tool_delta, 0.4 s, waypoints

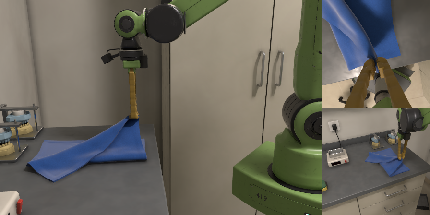R -84 278 890, 0 100 -2, -2 2 100, 3. Camera 392, 0 28 96, 100 1 0

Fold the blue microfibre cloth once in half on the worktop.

R483541553499499500497
